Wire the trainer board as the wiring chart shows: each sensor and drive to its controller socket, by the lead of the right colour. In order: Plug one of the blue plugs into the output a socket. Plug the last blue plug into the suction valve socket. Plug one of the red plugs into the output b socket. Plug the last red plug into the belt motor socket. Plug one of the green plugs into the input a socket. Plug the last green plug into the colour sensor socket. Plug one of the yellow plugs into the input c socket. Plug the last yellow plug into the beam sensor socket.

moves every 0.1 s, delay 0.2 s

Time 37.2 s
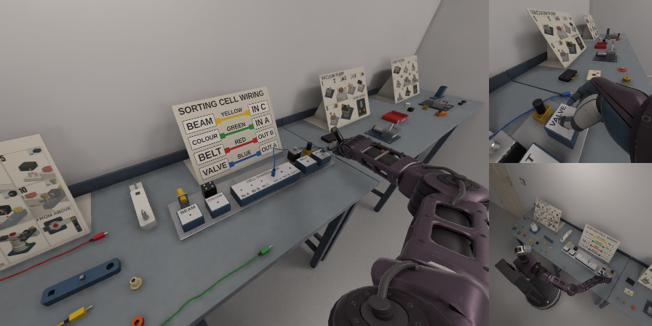C538 R584607409455571554577500563013t513521605i513558605m505537562r492534555l482533550e590564304 E470538

Rt499506499i500496500
Ri500496500
Rt499505500i500496500
Ri500495500
Rt500503500i500495500
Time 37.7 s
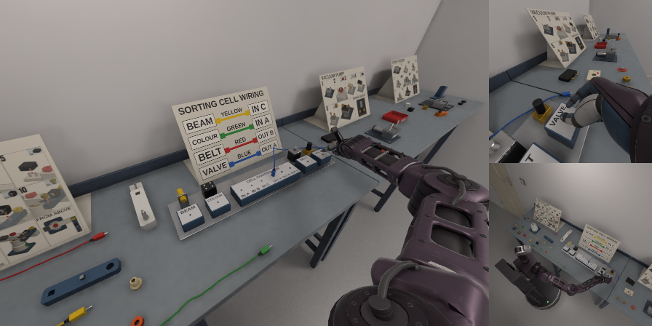C538 R584607409455571554577500563002t513529604i513552605m505537562r492534555l482533550e590564304 E470538

Rt500505500i500495500
Rt500505500i500495500
Rt500501499i500497499
Rt501508497i502491497m500500499r500500499l500500499
Rt502514495i503485494m500500497r500500497l500500498
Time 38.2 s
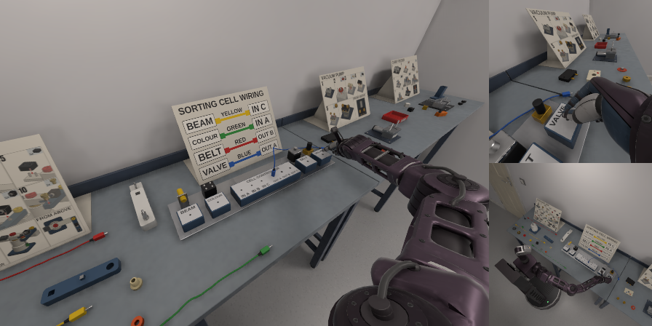C538 R584607409455571554577500563000t512535605i514546606m505537562r492534555l482533550e590564304 E470538

Rt502516494i503486494
Rt501504500i499500500m500500497l501500498
Rt501502500i498503501m500500499l500501499
Ri500503501m500500501r500500501l500500501
Rt502505498i501498499m500500502
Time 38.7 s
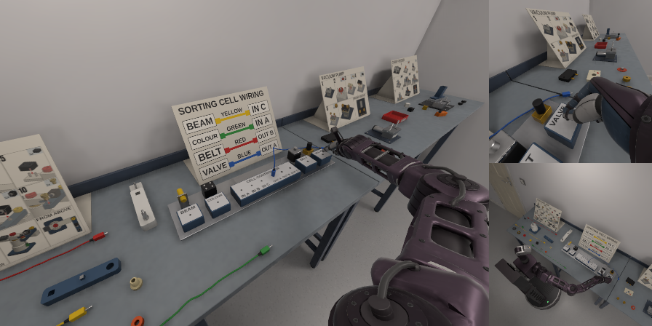C538 R584607409455571554577500563000t511533605i514541605m505537559r492534552l482533547e590564304 E470538

Rt501504498
Rt501504498
Rt501503499i500500499
Rm500500501r500500501
Rl500500501
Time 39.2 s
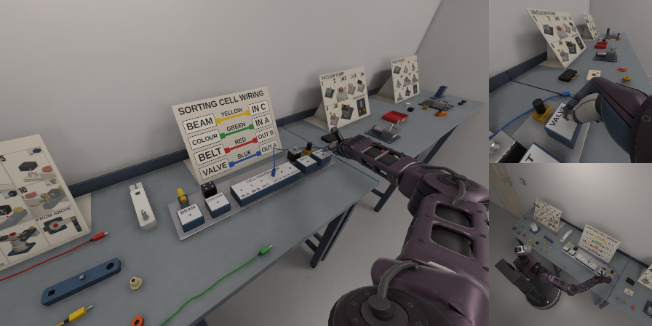C538 R584607409455571554577500563000t511533605i515541605m505537560r492534554l482533549e590564304 E470538

hold
Ri500501500
Rm500500501
hold
hold
hold
hold
hold
hold
Rt501503499
hold
hold
Rt501504499
hold
hold
Rm500500499
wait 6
R499494499
R499489498
R499490498l500500499
hold
hold
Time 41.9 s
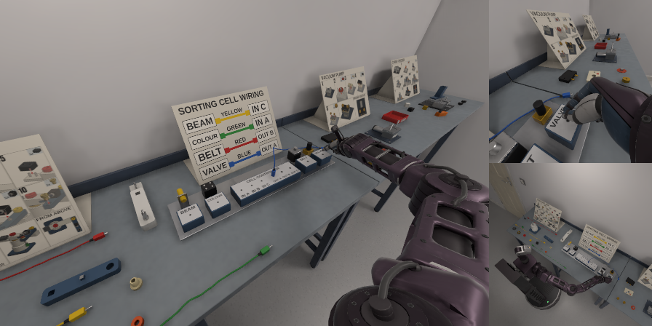C538 R584605409455571554577500563000t511533605i515542605m505537561r492534554l482533550e590563303 E470538

hold
hold
Ri501500499r500500499
hold
Rm500500499
Rt501503499i500501500
Rm500499500r500500501
Rm500500501l501500501
Rm500500501
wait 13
Rt501504499
Ri500501500
hold
Rl500500499
hold
hold
hold
hold
hold
Rt501503499
hold
hold
Rt501504499
Rr500500499
Rm500500499
hold
hold
hold
hold
hold
hold
hold
hold
hold
hold
hold
Ri500500499
hold
hold
Rt501503499i500501500
Ri500502500
Ri500502500m500500501
hold
Ri500501500
hold
Rm500500499
hold
hold
hold
hold
hold
hold
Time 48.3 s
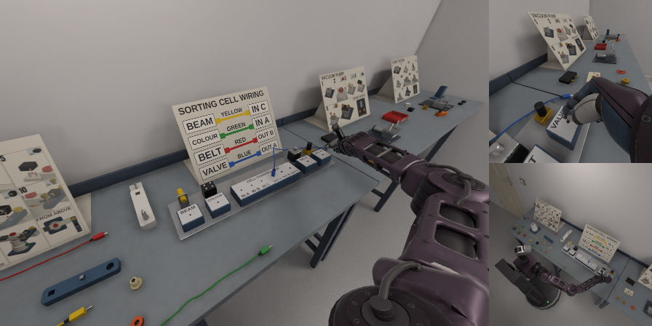C538 R584604409455571554577500563000t511533604i516541605m505537560r492534554l482533548e590563303 E470538

hold
Ri500501500
hold
hold
hold
hold
hold
hold
hold
hold
Ri500501500
hold
hold
hold
hold
hold
hold
hold
hold
Ri500501500
hold
hold
hold
hold
hold
hold
hold
hold
Ri500501500
hold
hold
hold
hold
hold
hold
hold
hold
Ri500501500
hold
hold
hold
hold
hold
hold
hold
hold
Ri500501500
hold
hold
hold
hold
hold
hold
hold
hold
Ri500501500
hold
hold
hold
hold
hold
hold
hold
hold
Ri500501500
hold
hold
hold
hold
hold
hold
hold
hold
Ri500501500
hold
hold
hold
hold
hold
hold
hold
hold
Ri500501500
hold
hold
hold
hold
hold
hold
hold
hold
Ri500501500
hold
hold
hold
hold
hold
hold
hold
hold
hold
hold
hold
Ri500501500
hold
hold
hold
hold
hold
hold
hold
hold
hold
hold
hold
hold
hold
Ri500501500
hold
hold
hold
hold
hold
hold
hold
hold
hold
hold
hold
hold
hold
hold
hold
Ri500501500
hold
hold
hold
hold
hold
hold
hold
hold
hold
hold
hold
hold
hold
hold
hold
hold
hold
Ri500501500
hold
hold
hold
hold
hold
hold
hold
hold
hold
hold
hold
hold
hold
hold
hold
hold
Ri500501500
hold
hold
hold
hold
hold
hold
hold
hold
hold
hold
hold
hold
hold
hold
hold
hold
hold
hold
Rt501504499i500501500
hold
hold
hold
hold
Rt501503499
hold
hold
hold
Rt501504499
hold
hold
hold
hold
hold
hold
hold
hold
hold
Ri500501500
hold
Rt501503499
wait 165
R507494494497500497500
R516488487493499493500t501500499i500504500
R526481479488499490500t500492500i499511502m500500501r500500501l500500501
R530478475486499489500t500486500i498519502m500500502r500500502
R533475473485500488500i498520501
R534476473484500487500t501492500i498514500l500500501
R535476473484499486500i499504498
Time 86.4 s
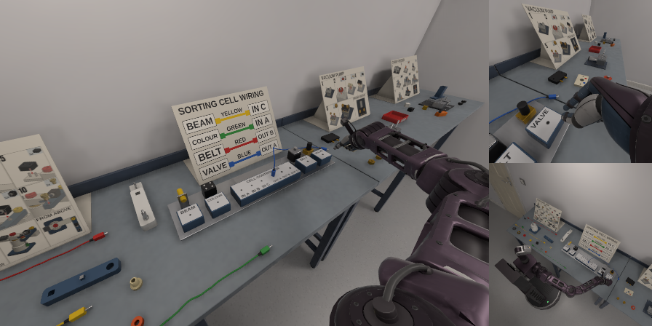C538 R593598402464583543577500564003t511527604i515548607m505537561r492534555l482533549e594558300 E470538

R534477473484499487500t501500500
R531478475485499488500i499498499
R527481478487500490500
R516489487492500493500t500501500
hold
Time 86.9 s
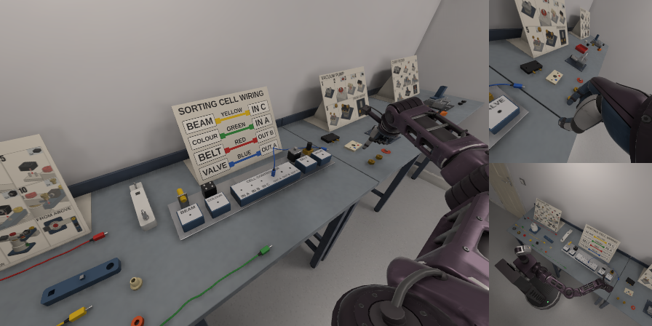C538 R613586387485597517576500565016t512520604i513559606m505537562r492534556l482533550e596553297 E470538

hold
hold
R499499499
B500499501
B500495508
B500486522
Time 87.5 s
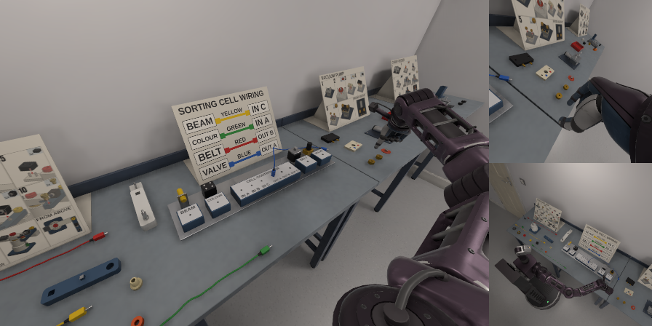C538 R616584385489599512576500565015t512520604i513559606m505537562r492534556l482533550e596553297 E470538

B500475538
B500465552
B501458563
B502454570
B502452573
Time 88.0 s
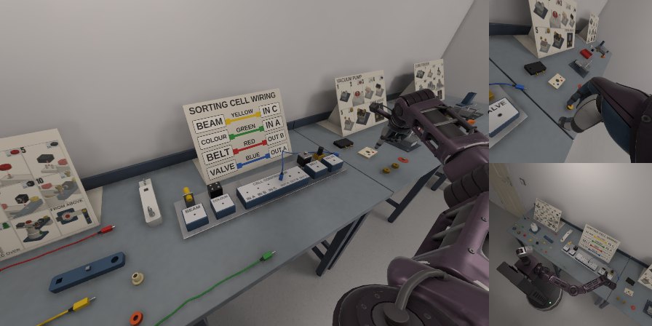C538 R616584385489599513576500565015t512520604i513559606m505537562r492534556l482533550e596553298 E470538

B502452573
B502455568
R498499499 B502460561
B501468549
B500478534
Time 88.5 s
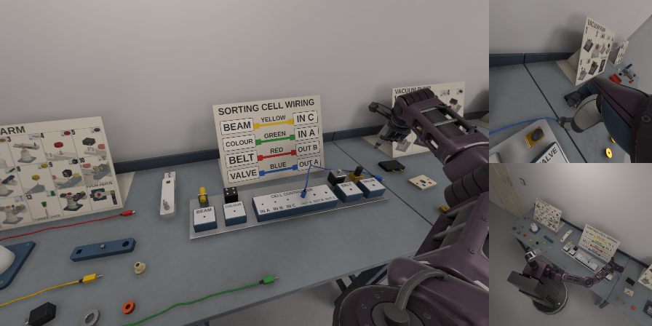C538 R616584385489599512576500565015t512520604i513559606m505537562r492534556l482533550e595553297 E470538

B500488518
hold
hold
hold
hold
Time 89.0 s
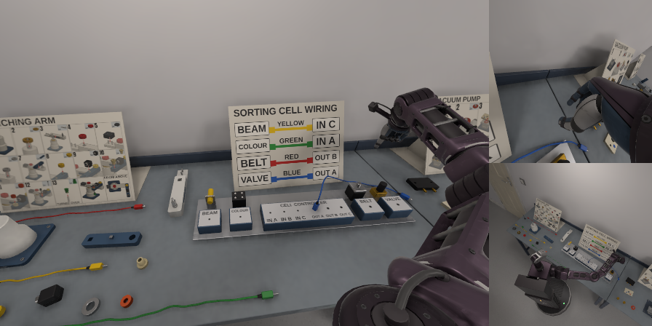C538 R615584385490599512576500565015t512520604i513559606m505537562r492534556l482533550e596553296 E470538

R501502499
R505506494497500497500
R510511488493500494500
R515518482489501491500
R519523478487501489500
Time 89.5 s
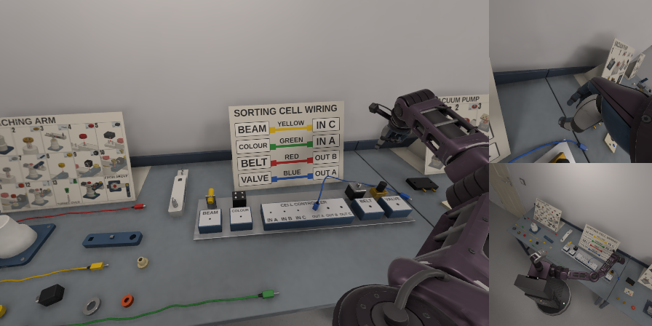C538 R617586383492599510576500565015t512520604i513559606m505537562r492534556l482533550e596553296 E470538

R521526476486501488500
R522527475485500488500
R521526476485500488500
R521526476486501488500
R519527479487501489500
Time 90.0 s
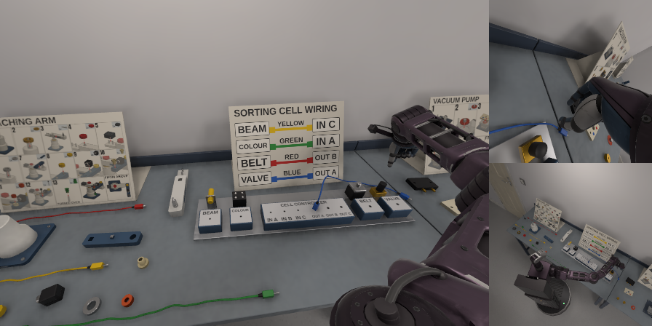C538 R627597373509599490577500564015t512520604i513559606m505537562r492534556l482533550e597552294 E470538

R516528482489501491500
R509528489493500495500
R502523496
R499514499
hold
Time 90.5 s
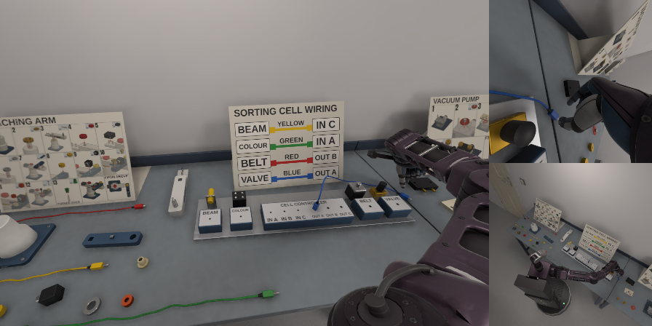C538 R637611363524592470577500563015t512520604i513559606m505537562r492534556l482533550e597554295 E470538

hold
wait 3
R498499500
hold
hold
hold
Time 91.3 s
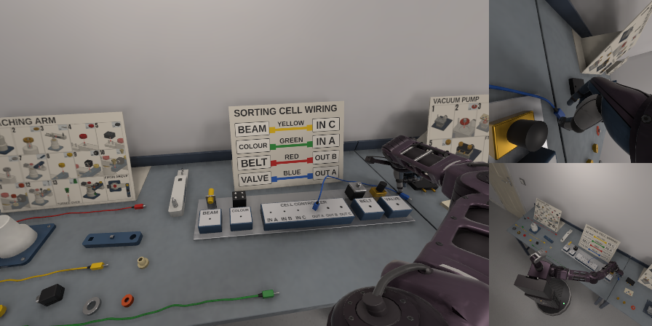C538 R636614363524592470577501564015t512520604i513559606m505537562r492534556l482533550e596555296 E470538

R504506497500500499500
R509512495
R508514495
R504512497
R500510499
R499508499
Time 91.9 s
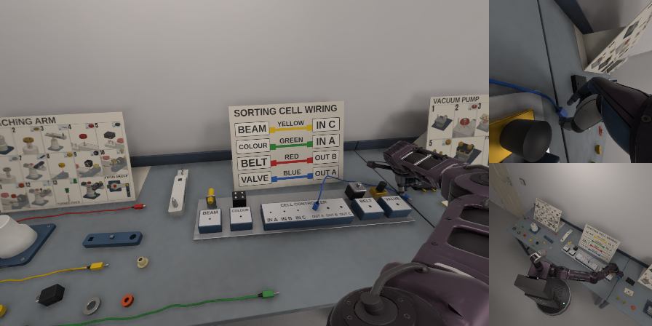C538 R639620362525592470577500564015t512520604i513559606m505537562r492534556l482533550e596557297 E470538

hold
hold
hold
Rt500504500i500494500
hold
Rt500504500i500493500
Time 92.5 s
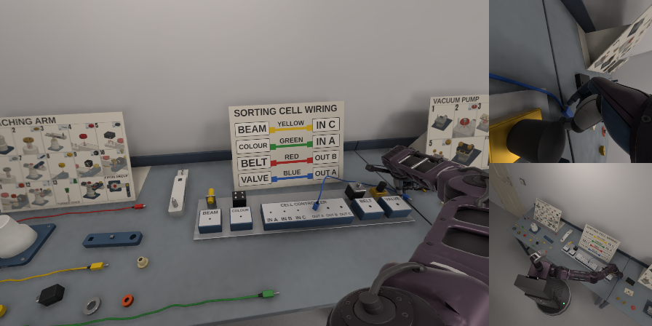C538 R639622362525592470577500564013t512521604i513558606m505537562r492534556l482533550e595558297 E470538

Rt500504500i500493499
Rt500504500i501493500
Rt500504500i501494500
Rt500502499i500497499
R499500500t501509497i502490496m500500499r500500498l500500499
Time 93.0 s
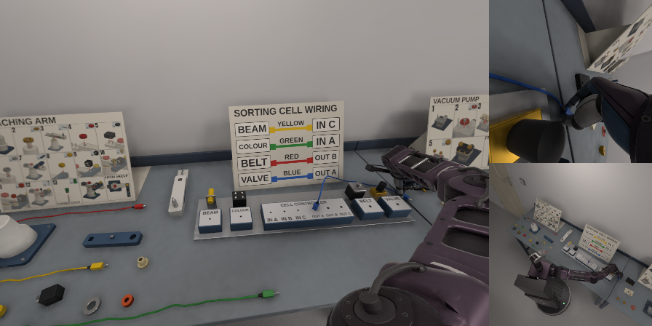C538 R639622362525592470577500564004t512526605i513549606m505537562r492534556l482533550e595558297 E470538

Rt502516495i503485493m500500497l500500498
Rt502518494i503483492r500500497l501500498
R499494499t502518494m500500497l501500498
R499484497i501483493m500500497r500500498l501501498
R500469498502499501500t504518494r500500498
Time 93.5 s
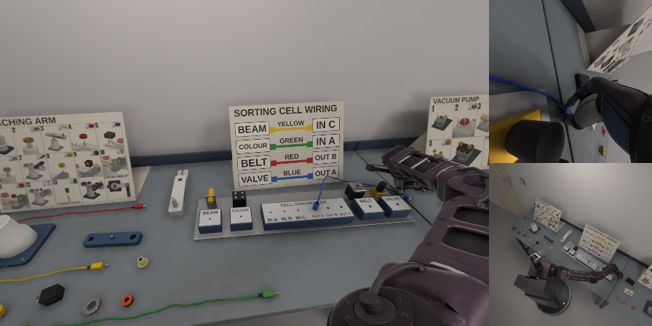C538 R640621362525592470577500564002t512527604i518547605m505537559r492534553l483533548e596558297 E470538

R502456499504498503500i498483492m500500497r500500498l500500498
R505451503507497506500t507516494r500500498l500500498
R507454509510496509500
R506460510513495511500t508517494m500500498r500500498l500500498
R501466506514495512500
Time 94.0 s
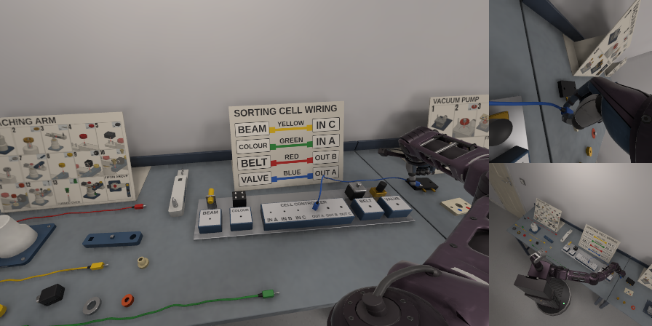C538 R641604363520595477575500566001t511528604i516547606m505537556r492534550l482533545e599550292 E470538

R496471499514495513500
R491476495514494514500i501483492m500501498r499501499l500501499
R488480492513494514500
R486483490513495514500
R484485488513495514500
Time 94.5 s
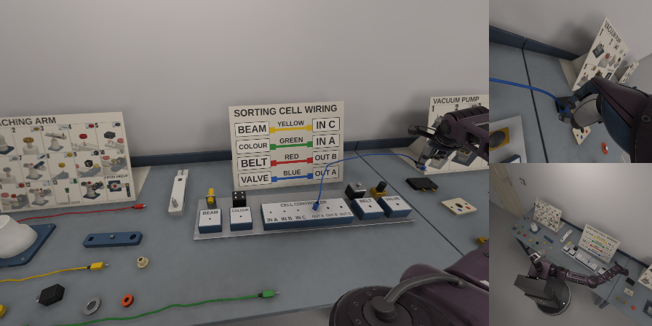C538 R639588364497600503568500573002t515527604i519547606m505538553r491534548l482534543e603542281 E470538

R483487486512495514500i497482491r500501499l500501500
R482487485512494515500
R481488485512494516500
R481489486511494516500t505518493i500483492r500501499
R481489486510494515500
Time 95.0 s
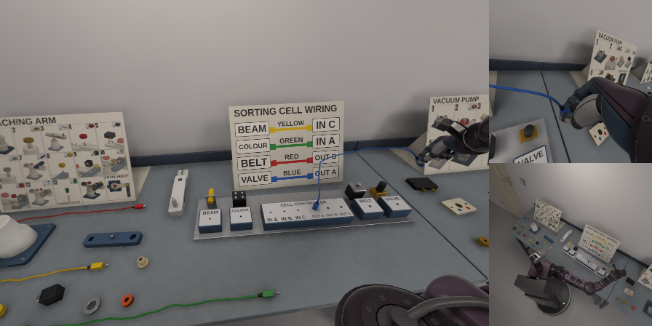C538 R630581359472593523561499579003t515527604i516547605m505538552r491535547l482535543e607541265 E470538

R482489487510495515500
R483490488509495514500t500518493i503485493
R487493491507496511500
R493496496t497517494i503484493
hold
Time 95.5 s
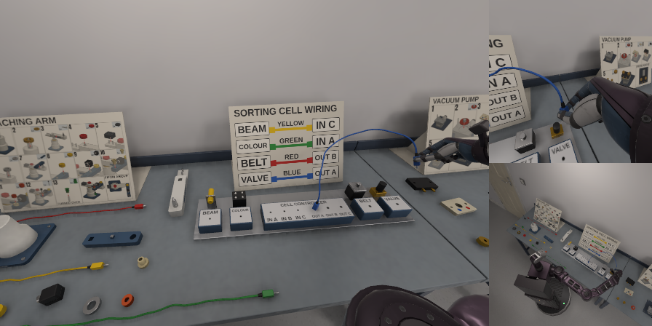C538 R621576353449579534554500584002t519528604i514547605m505538552r491536547l482535543e609548255 E470538

hold
R498500500
Rt498516494i503482492
hold
hold
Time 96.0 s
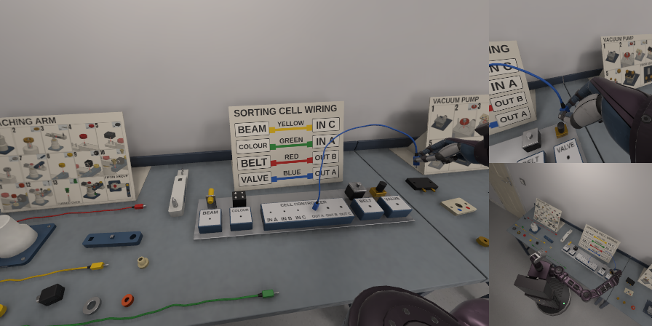C538 R621576352447578534554500584002t517528604i514548605m505538552r491536547l482535543e609548254 E470538

hold
Rt498516494
hold
hold
hold
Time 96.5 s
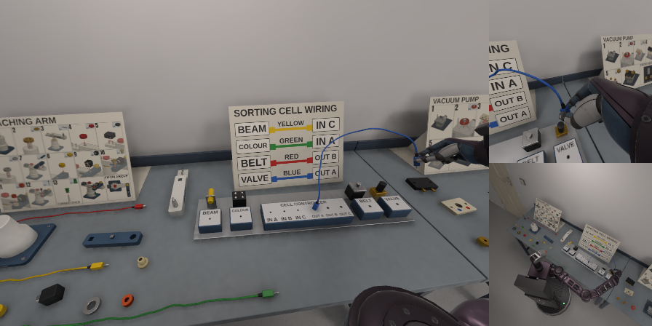C538 R621576352447578534554500584002t516528604i513548605m505538552r491536547l482535543e609548254 E470538

hold
hold
hold
B498494500
Rt499516494 B494485500
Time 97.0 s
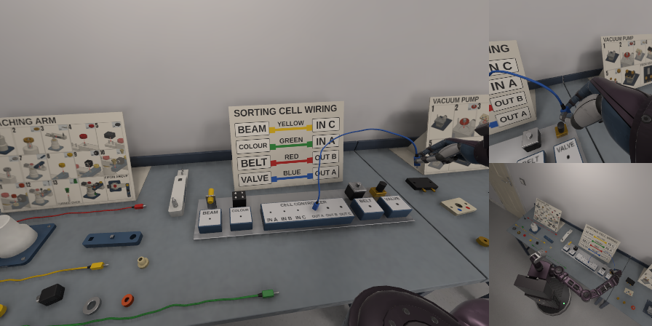C538 R621576352447578534554500584002t514528604i513548605m505538552r491536547l482535543e609548254 E470538

B491480500
B493486500
hold
hold
hold
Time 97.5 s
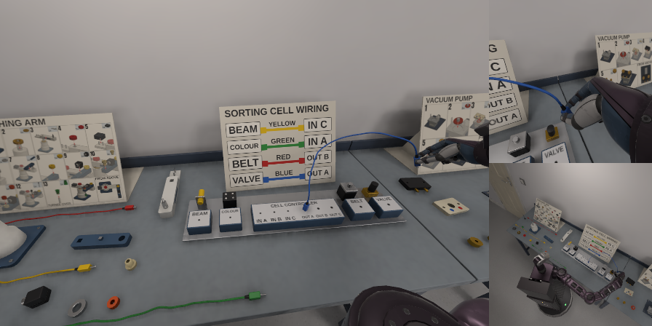C538 R620577352447578534554500584002t512528604i513548605m505538552r491536547l482535543e607548254 E470538

hold
hold
hold
hold
hold
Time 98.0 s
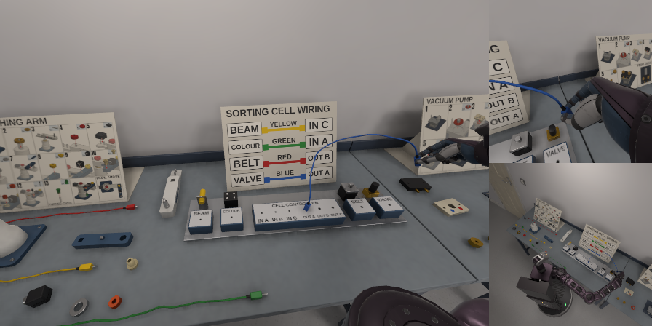C538 R621576352447578534554500584002t512528604i513548605m505538552r491536547l482535543e609548254 E470538

hold
R498501499500500501500
R496509495503498505500
R494519491506496510500
R493526488509495514500
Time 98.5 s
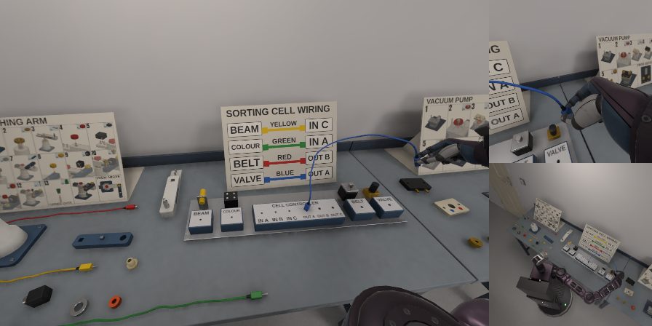C538 R621576352446577534554500584002t512528604i513548605m505538552r491536547l482535543e609548254 E470538

R491529487509495516500
R491530486509495516500t503516494
R490531487509495516500
R491532488508495516500
R492531489507495514500
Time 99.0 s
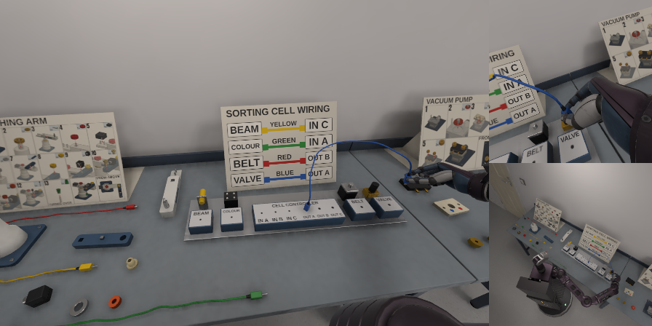C538 R616591345425553539546500589002t512528604i513548605m505538552r491536547l482535543e608570248 E470538

R494529493504497509500
R496524497
R498515499500499501500
hold
hold
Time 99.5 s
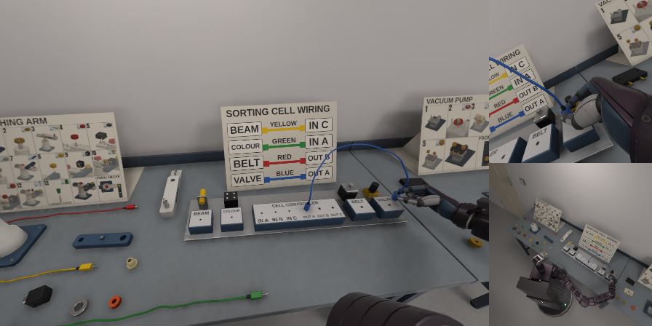C538 R614603342416539538542500591002t512528604i514548605m505538552r491536547l482535543e604583249 E470538

hold
hold
hold
hold
hold
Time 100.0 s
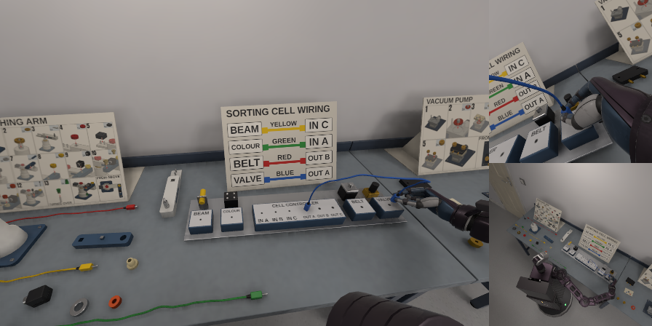C538 R614604342416539538541500591002t512528604i514548605m505538552r491536547l482535543e604583249 E470538

hold
hold
hold
hold
hold
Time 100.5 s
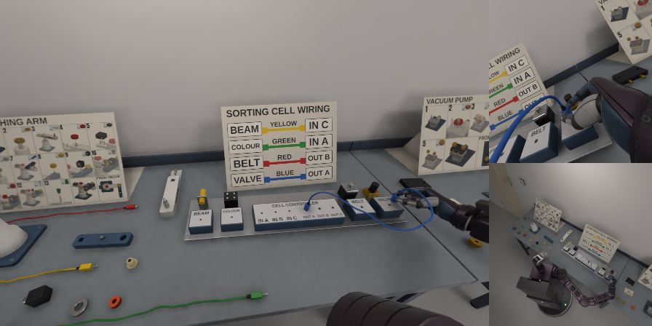C538 R614604342416539538541500591002t512528604i514548605m505538552r491536547l482535543e604583249 E470538

hold
hold
hold
hold
hold
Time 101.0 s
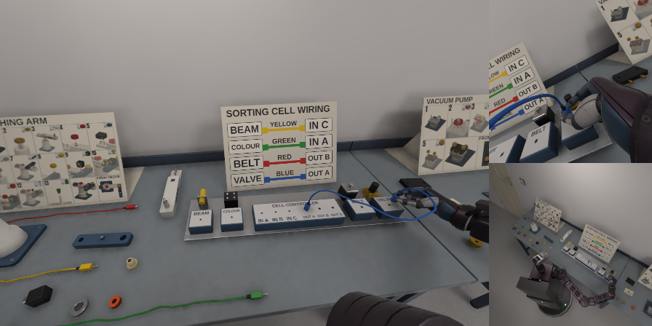C538 R614604342416539538541500591002t512528604i514548605m505538552r491536547l482535543e604583249 E470538

hold
Rt503517494
R498500501499500499500
R498503502496500498500
R498506502494500498500
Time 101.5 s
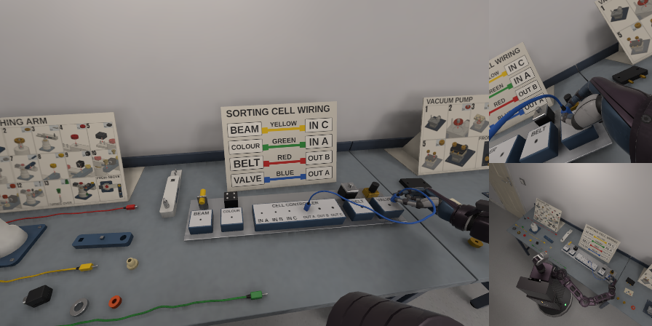C538 R614604342416539538541500591002t512528604i514548605m505538552r491536547l482535543e604583249 E470538

R499506502495500498500
R499505501
R498505500
R498505500
R499504500
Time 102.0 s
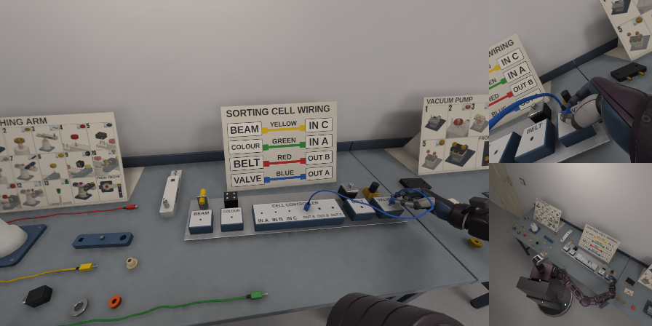C538 R614607343417543535541504591002t513528604i514548605m505538552r491536547l482535543e605582250 E470538

hold
hold
hold
R498502500
R498505499t503524490i505475487
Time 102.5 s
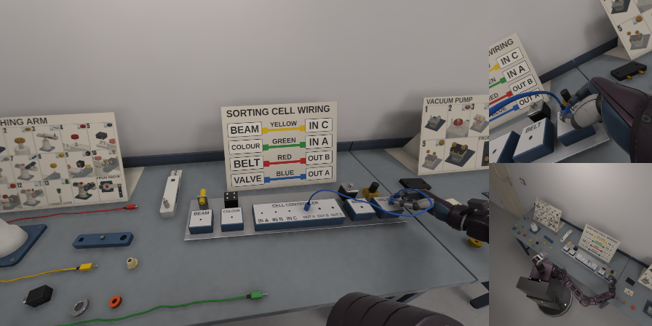C538 R614607343417543536541504591002t514528604i514548605m505538552r491536547l482535543e605582250 E470538

R497508498t503527488i506473485
R497510498
R497511497i506472485
R498512497
R498513497t501527487
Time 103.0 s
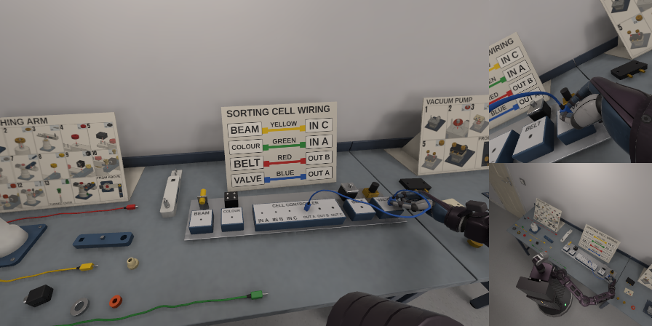C538 R614608343417543536541504591002t515528604i514548605m505538552r491536547l482535543e605583250 E470538

R498512498
hold
hold
R498505500
R498503501
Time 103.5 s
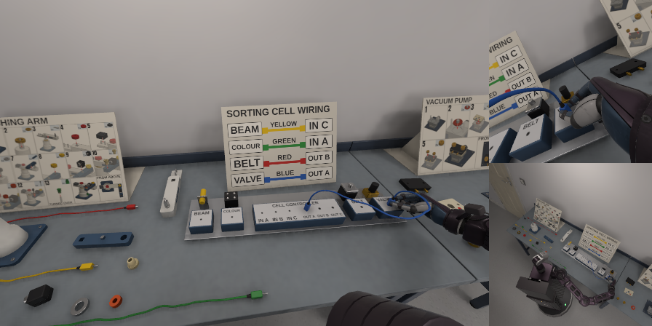C538 R614610343417543536542503591001t517530603i514549606m505538552r491536547l482535543e604584251 E470538

R499500501
R499499502499500500500
R499498502
R499497501
hold
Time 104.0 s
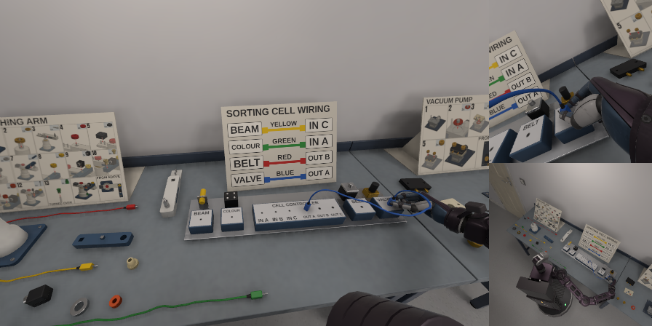C538 R614609343417543536541504591001t516529604i513548606m505538552r491536547l482535543e604584251 E470538

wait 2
Rt501514495i503485494
Rt501500500i500499500
Rt500498500i500502500
Rt500496500i499504500
Rt500492500i499510499m500500502r500500501l500500501
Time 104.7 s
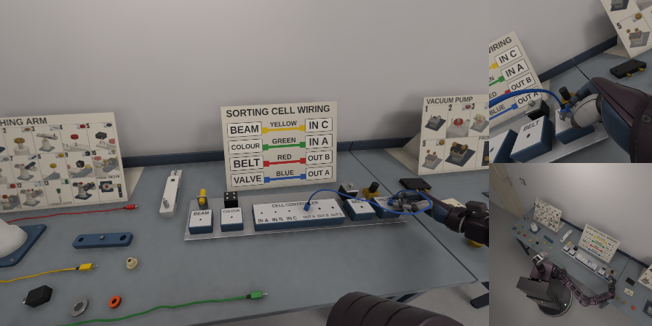C538 R614609343417543536542504591004t515527604i514549606m505538552r491536547l482535543e604583250 E470538

Rt499491500i499510499m500497504r500497503l500498504
Rt498496500i499506499m500500505r500498505l500499503
Ri500502500m500499506r500499503l501498504
R503496498m500500505r500500502l501499503
R511490495m500500502r500500502
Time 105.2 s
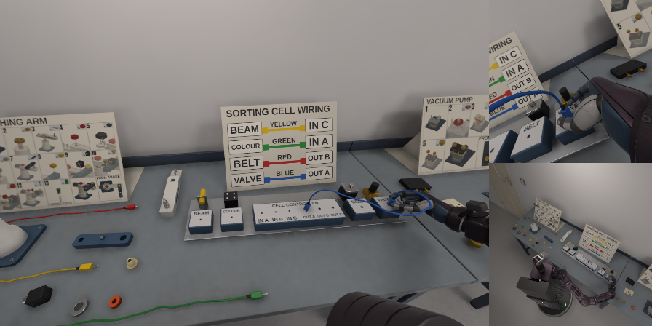C538 R614609343417543536541504591016t513519604i512559605m505537557r492534551l481534546e604583250 E470538

R519480491499500498500i500499500m500500502
R525470488498499496500m500500502r500500502l500500502
R519462488497499492500r500500502
R506457493495498487500l500500501
R494455497493497484500r500500502e508458492
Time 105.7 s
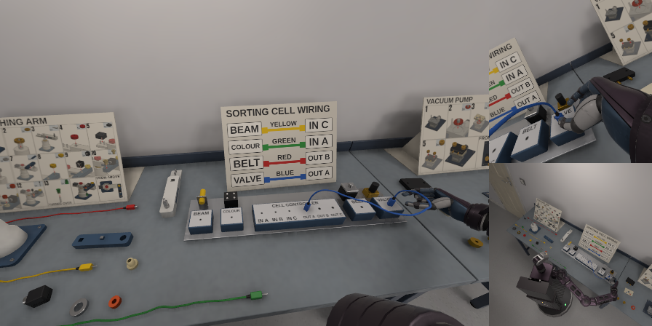C538 R623600339419547534541505591015t513520604i513559605m505536561r492534554l482533550e607575250 E470538

R488454499493496482500r500500501e506455493
R487458501493496482500
R486461503493496482500
R486466506493497482500
R485472509494497482500
